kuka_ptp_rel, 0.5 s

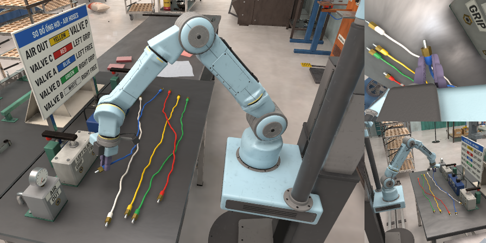R joints -17 35 9 101 -3 36 -47, 561 247 86, 15 22 -96, 84 -54 0, 13. Torso joints 505. Base. Camera 199 798 692, 16 -80 -58, -98 -20 0

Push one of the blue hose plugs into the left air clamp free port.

PTP_REL {A1 -4.54, A2 -2.29, A3 -8.88, A4 2.87, A5 3.22, A6 -3.14, A7 16.43}
GRIP(0.4)
